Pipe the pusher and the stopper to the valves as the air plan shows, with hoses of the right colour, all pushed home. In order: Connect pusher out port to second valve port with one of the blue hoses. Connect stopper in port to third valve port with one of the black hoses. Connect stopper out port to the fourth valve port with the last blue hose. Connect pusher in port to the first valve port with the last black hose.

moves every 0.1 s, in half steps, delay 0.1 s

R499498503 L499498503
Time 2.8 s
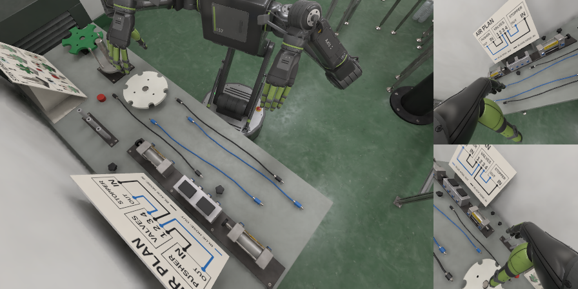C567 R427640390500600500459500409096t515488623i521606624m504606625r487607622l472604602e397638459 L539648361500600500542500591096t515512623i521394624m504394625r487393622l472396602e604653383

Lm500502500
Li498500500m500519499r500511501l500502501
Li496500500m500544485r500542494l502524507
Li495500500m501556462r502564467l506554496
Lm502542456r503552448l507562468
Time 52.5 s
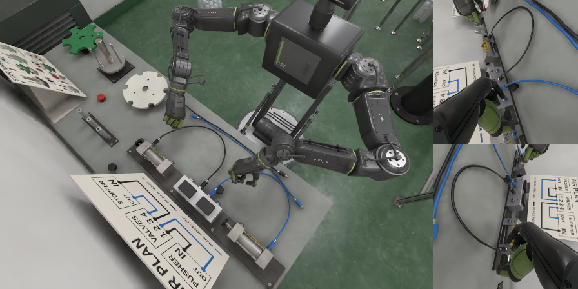C567 R448697362441581491525507404014t517526606i517568607m507543574r490540566l478539560e459661464 L520697296494580440596487474015t517474607i517432608m506456574r490460566l478461559e621656303

R523492518497536497500 L554492484502466505500
R523492518497536497500 L555492486501466506500
R523492516497536499500 L555494486500466504500
R523492516497536499500 L554494484502466504500
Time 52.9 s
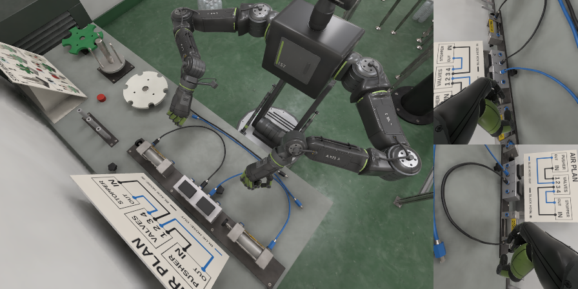C567 R452696366442582503501505400014t517526606i517568607m507543574r490540566l478539560e459661462 L531696292505581441600491496015t517474607i517432608m506456574r490460566l478461559e627657303

R524502520497536497500 L554492484502466504500
R529518524497536497500 L554492484500466504500
R536542532497536499500 L558496483500466504500
R541562538497534499500 L562504483502466504500e534498507
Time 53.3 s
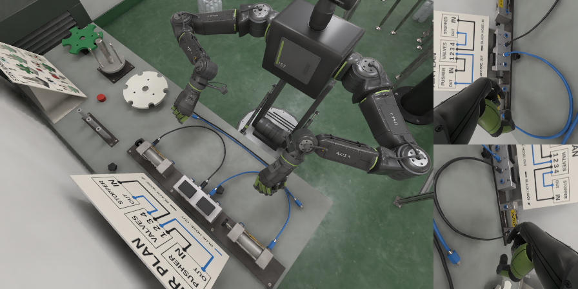C567 R457697371446583516474502403014t517526606i517568607m507543574r490540566l478539560e459663457 L543695289517582445597495522015t517474607i517432608m506456574r490460566l478461559e634657304

R537562534497528499500e503528483 L570520484502468504500e541502512
R529548526497522499500 L576540483500470504500
R518528516499514498500 L577552485500472504500
L576554488502476504500
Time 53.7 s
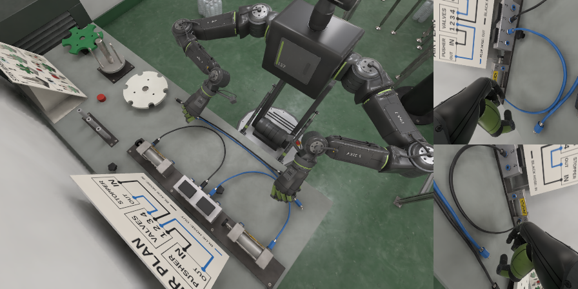C567 R465710378451584525454500411014t517526606i517568607m507543574r490540566l478539560e460669453 L559700285526583451589499545015t517474607i517432608m506456574r490460566l478461559e644658306

R501500502 L564544491501480502500
L548532494500484500500
L527518497500492500500
L511506500
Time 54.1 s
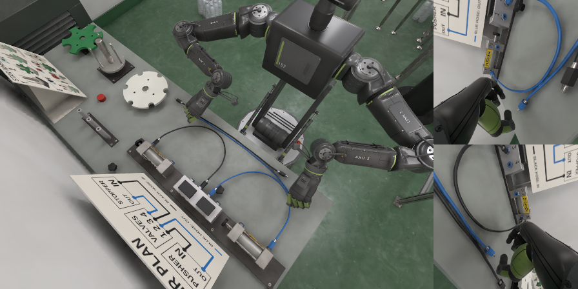C567 R466711379453584527451500413014t517526606i517568607m507543574r490540566l478539560e460670453 L573710282532584456581500559015t517474607i517432608m506456574r490460566l478461559e654662310

hold
hold
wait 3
R499500503 L497498503
hold
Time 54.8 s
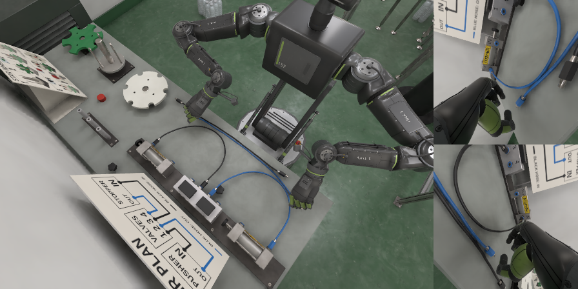C567 R466711379453584527452500413014t517526606i517568607m507543574r490540566l478539560e460670453 L575711282533584456580500560015t517474607i517432608m506456574r490460566l478461559e655662310

hold
R500500504 L501500502
R501514508500494500500 L498514501
R503530512501488502500 L498530501
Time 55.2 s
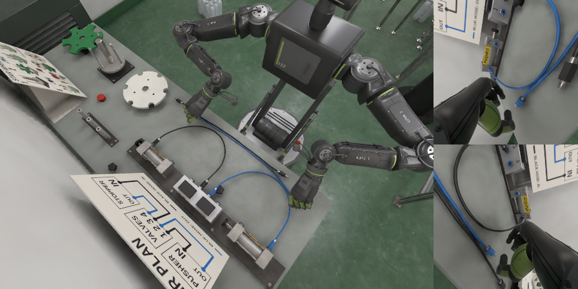C567 R466712379452584526452500412014t517526606i517568607m507543574r490540566l478539560e460670453 L574712282533584456580500560015t517474607i517432608m506456574r490460566l478461559e654662310

R503534512501490502500 L496536502
R502528510500494500500 L497534503
R501522506 L499530503
R501518502498498501500 L503526503
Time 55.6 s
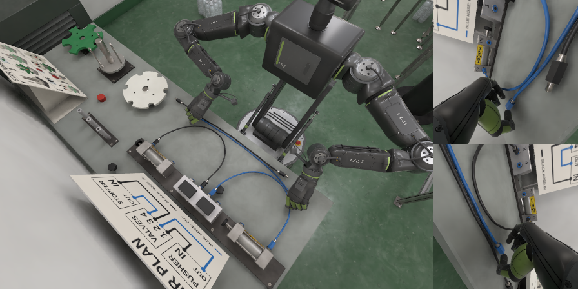C567 R466720381450583524458501409014t517526606i517568607m507543574r490540566l478539560e461673458 L573721282533584456580500560015t517474607i517432608m506456574r490460566l478461559e653665310

R498510496 L503514501
R496502491
R494500487 L501500502
R495500489
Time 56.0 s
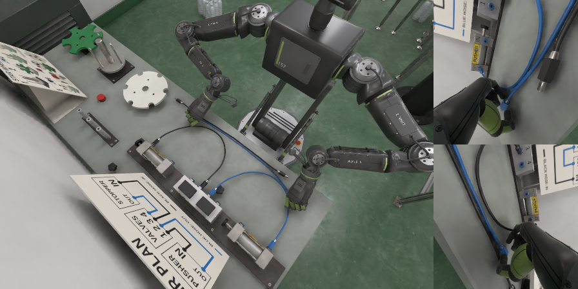C567 R465721380450583523458500409014t517526606i517568607m507543574r490540566l478539560e461674457 L574723282533584456580500560014t517474606i517432607m506456574r490460566l478461559e653666310

R498504495
R499508498
R500506500
Li500500501
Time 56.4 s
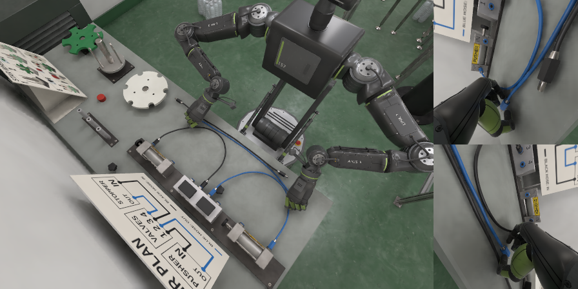C567 R465722378450583523458500409014t517526606i517568607m507543574r490540566l478539560e461675456 L574723282532584456580500560014t517474606i517432607m506456574r490460566l478461559e653666310

hold
Rt501500501
Rt501505501i500495501 Lt501495500i501505501
Ri500495500 Li501505500
Ri501495500 Li501505500
Ri501495500 Li500505500
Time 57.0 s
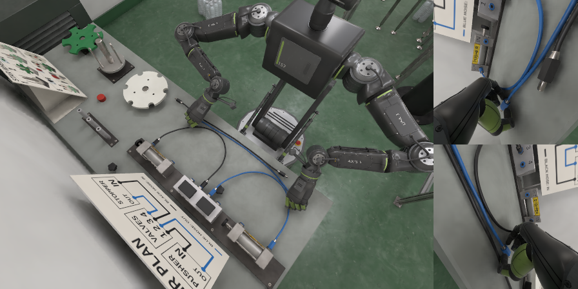C567 R465722378450584523458500409009t516529607i518563608m507543574r490540566l478539560e461675456 L574722282532584456580500560008t518469607i518436608m506456574r490460566l478461559e653666310

Ri500495500 Lt500499500i500505500
Rt501503499i500495500 Lt500499500i501505500
R501500502t501504500i500495500 Lt500498498i501504498
Rt502504498i501495498 Lt501488494i502512493m500500497r500500497l500500498
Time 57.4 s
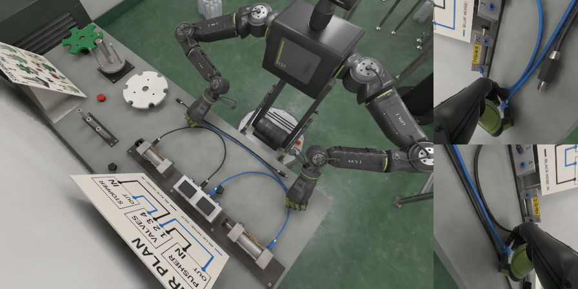C567 R465722378450584523458500409006t516530607i518559608m507543574r490540566l478539560e461675456 L574722282532584456580500560006t518469607i518439608m506456574r490460566l478461559e653666310

Rt503513493i503487492m500500498r500500497l501501498 Lt502480489i504519488l501500497
R499502503t504522488i505480486m500500497 Lt503478488i505520487m500500497r500500497
Rt504523486i504478484m500500497r500500497l501500497 Lm500500497r500500497l501499497
R501502502i502479486m500500497r500500497l501500497 Lm500500497r500500497
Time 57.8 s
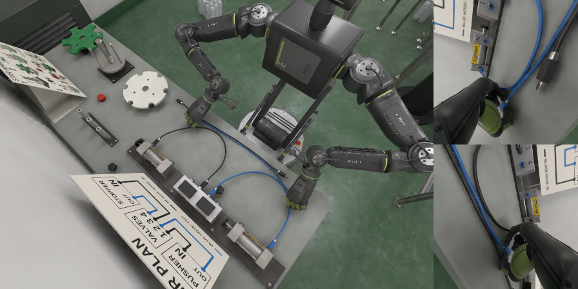C567 R465722378450584523458500409003t517532606i519558607m507543571r490540563l479539557e461675456 L574723282533584456580500560003t518466605i518441607m507456570r490460562l479461556e653666310

Rm500500497r500500497 Li504520487m500500497l500500498
Rt504523486m500500497r500500497l500500498 Lt502479488m500500497r500499497l500500498
Ri505478485m500500497r500500497l500500498
Li504521487m500500497r500499497l500499498
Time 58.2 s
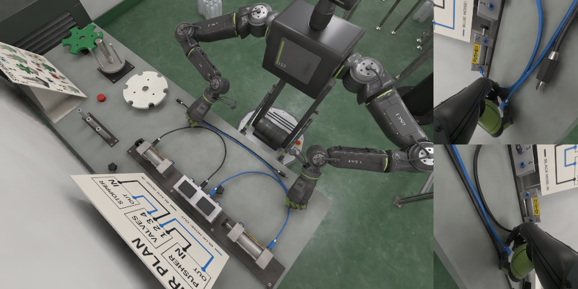C567 R465722378450584523458500409003t517533607i519558608m507544568r490540560l479539554e461675456 L574722282532584456580500560002t518466605i519441607m507456567r490459559l479460554e653666310

Rm500500497r500501497l500501498
Lt502479487m500500497r500499498l500499498
hold
Rm500501498r500501499l500501499
Lt502478487m500499499r500499499l500499499
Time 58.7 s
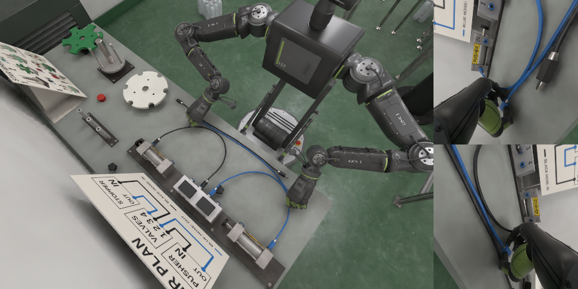C567 R465722378450584523459500409003t517533607i518558608m507544564r490541557l479541552e461675456 L574722282532584456580500560002t518466606i519441607m507456563r490458557l478459551e653666310

hold
Rm500501499r499501499l500501499
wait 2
R499482498502498499500 L496480500
R494462492503494501500 L488460497499504498500
R477452482503486503500t502522486i504479486r500501499 L470448487498516496500t502482489i504519488r499499499
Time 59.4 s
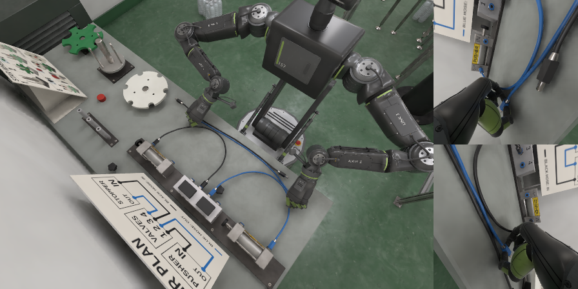C567 R465721378450584523459501409003t518533607i518557608m507545563r490542556l478542551e461674456 L573721282533584456580500560002t518466606i518441608m507455563r490457556l478458551e653666310

R461452472504476505500t501518490i504483490m500500499l500500499 L454448481497526493500t501486493i503515492m500499499
R457452462504470505500t500513493i503487493 L443450482496532491500t501489494i503513493
R460456459506468504500t501515492i503485492r500501499 L435454483496534491500t501486493i503514492
R463462457504466505500t501517490i504484490r500501500 L430462485497536493500t501484491i502517490
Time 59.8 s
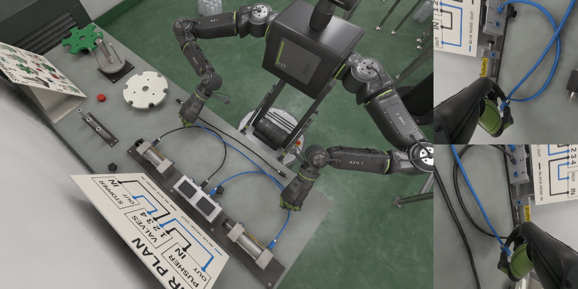C567 R457711371444581517475503403003t519533607i518557608m507545562r490543555l478542550e460668457 L564711278529581449589496545003t518466606i520441608m507454562r490457555l478458550e648663308

R469470455503466503500t501520488i504482488e498478496 L429470488498536495500t503482490i498517489m500501501e458482484
R472480453503466501500t501522486i504480486m500500501l501500501e498480490 L428478495498536495500t503480488i503520487
R478488451503466501500t502524484i505478484 L428486500499534494500t503478486i505521485
R483494453504466500500 L425494505502534495500
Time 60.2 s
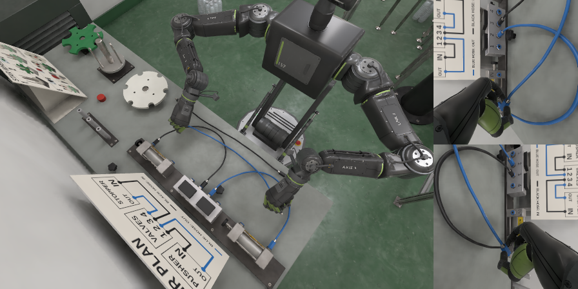C567 R449705360440580505500507400003t519533607i519557608m507545562r490543555l478542550e459664456 L547704275518579441598492519002t518466606i518442608m507455562r490457555l478458550e638659305

R488496455504466498500 L423494508503536497500
R495496454503466497500 L423496515503536497500
R499496454504468494500 L425496518505534496500
R505496456504468494500 L426496525506534495500
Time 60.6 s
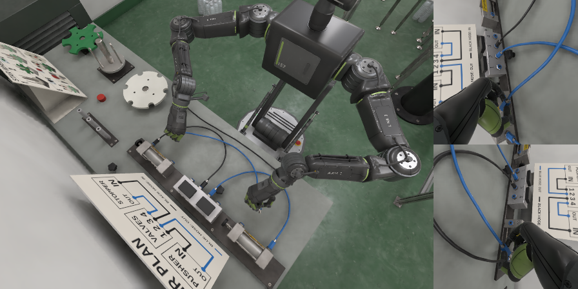C567 R446704349441581493526510404003t519533607i519557608m507545563r490544556l478542551e459662450 L530703277506579440599487492002t519466606i518442608m507455563r490457555l478458550e626659303

R510498458506468493500 L424496532508534494500
R516498458507468492500 L427496537507534492500
R521498460507468492500 L428498539507534492500e427492509
R527496464507468492500 L430498545509534491500
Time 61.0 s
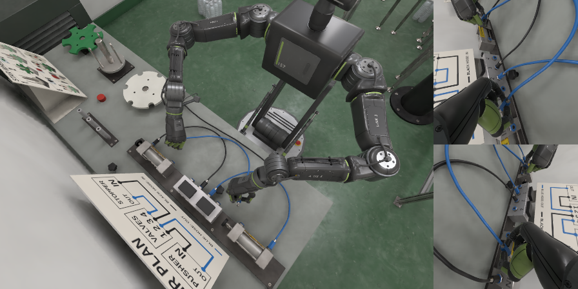C567 R449704337450585482552512415003t519533607i519557608m507545563r490544556l478542551e460662439 L510703285494583445591482463002t519466606i518442608m507455563r490457555l478458550e607657304

R531498466508468494500 L434498547509532491500
R523514474506472495500 L448506536506528493500
R514532483505478496500 L468514521505524496500
R506540489504484498500 L484516509504516498500
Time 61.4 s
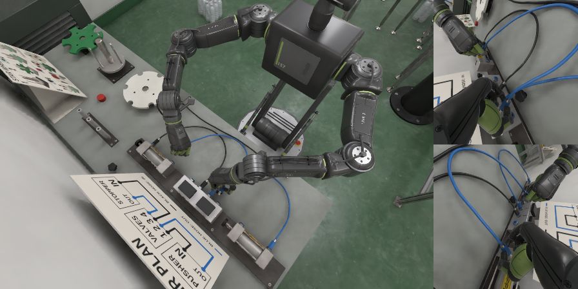C567 R454706331458588477568514428003t519533607i519557608m507545563r490544556l478542551e462663431 L497704293488587451580480444002t519466606i518442608m507455563r490457555l478458550e596658307

R502536495502490499500t501519488i504481488m500500499 L494514501502510499500
R502522499500494500500t500515491i503485491r500500499l500500499e504508494 L501508497500506500500t502480488i505520487
Rt499511494i502488494 L503500501t501484491i503516490m500499499
Lt500488494i502512493r500499499l500500499
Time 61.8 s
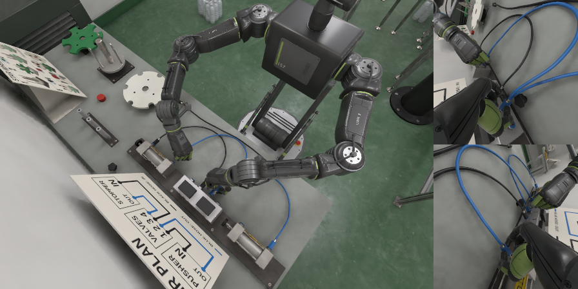C567 R455714329462589475575514435003t519533607i518557608m507545562r490543555l478542550e464666428 L495708293485588454574480436002t519466606i518442608m507455563r490457555l478458550e592661308

Lt500490495i502511494
R501498502 Ll501500500
Lm500501501r500501501l501500501
hold
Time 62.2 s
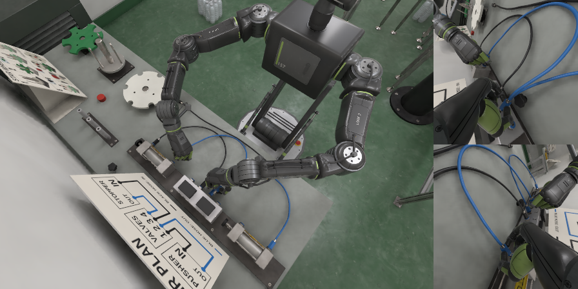C567 R454714329461589475575514435004t518532608i518557608m507545562r490543555l478542550e463666428 L495708293485588454574480436003t518467606i518442608m507454562r490456555l478458550e592661308

L503498501
hold
L503498501499500498500
hold
L503496501500500500500
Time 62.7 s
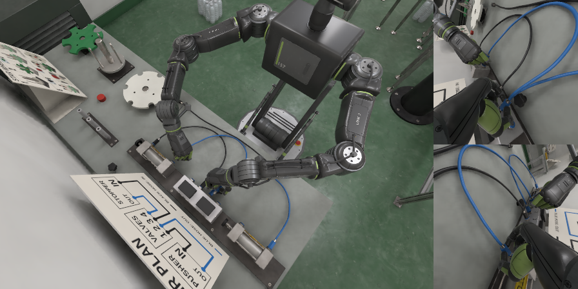C567 R455714329461589475575514435004t518532607i518557608m507545562r490543555l478542550e463666428 L495708293485588454574479436003t518467606i518442608m507455563r490457556l478458551e592660308

R503496501500498500500
R504496498502494499500
R502498495502494499500
R499498492500496500500
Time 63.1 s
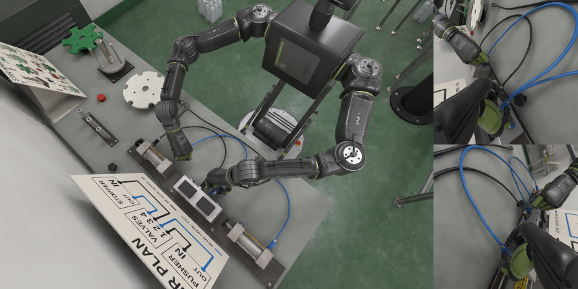C567 R455714328463589475577514437004t518532607i518557608m507545562r490543555l478542550e464666427 L495708293485588454574479436003t518467606i518442608m507455563r490457556l478458551e592660308

R499498494
R498498495
R496496495
R495496494
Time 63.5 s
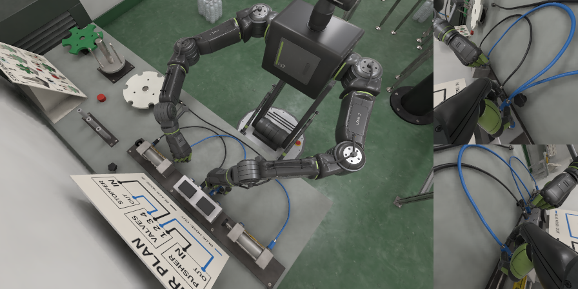C567 R454714327463589474577514438004t518532607i518557608m507545562r490543555l478542550e465667425 L495708293485588454574479436003t518467606i518442608m507455563r490457556l478458551e592660308

R497496493
R498498495500500500500
R498498496t501513493i503487493m500500501r500500501l501500501
Rt501515491i503485491
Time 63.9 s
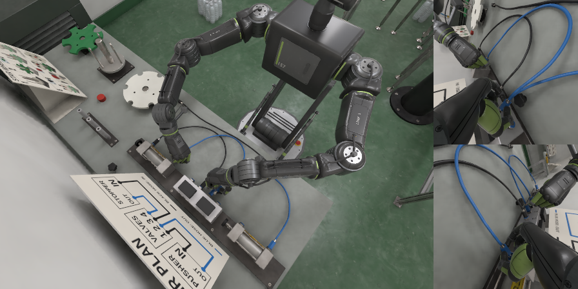C567 R453714326463589474577514438004t518532607i518557608m507545562r490543555l478542550e465667424 L495707293485588454574479436003t518467606i518442608m507455563r490457556l478458551e592660308

R497498499t501517490i504483489
Rt501520488i504482487
Rt501522487i504480486
R497496497497498503500t502524485i505478485
R493494494492492506500
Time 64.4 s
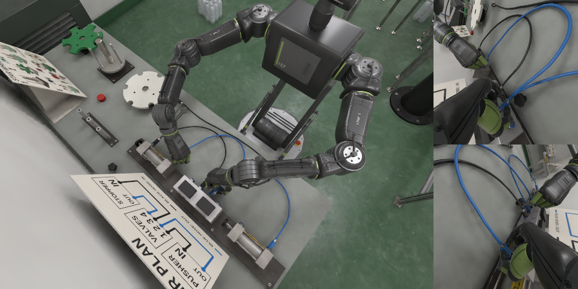C567 R453714325463589474578514439003t519533607i519557608m507545563r490543556l478542551e466667423 L495708293485588454574479436003t518467606i518442608m507455563r490457556l478458551e592660308

R490494492489488509500
R487492491489486509500
R486492489487486510500
R483494486485488511500
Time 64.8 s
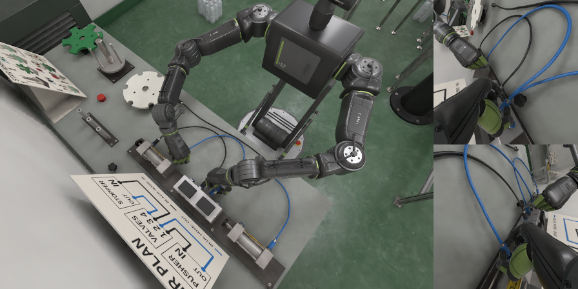C567 R452713324461586466582515444003t522533607i519557608m507545563r490543556l478542551e465668424 L495707294485588454574479436003t518467606i518442608m507455563r490457556l478458551e592660308

R480494485489492509500
R478494481494496505500
R482494484
R485494487
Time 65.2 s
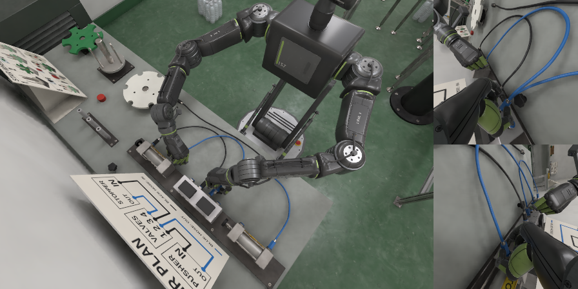C567 R450713322460581458585516450001t525534606i519557608m507545563r490543556l478542551e466670424 L495707294485588454574479436003t518467606i518442608m507455563r490457556l478458551e592661308

R490496492
R495496498 L499500498
R500498504
R504500509
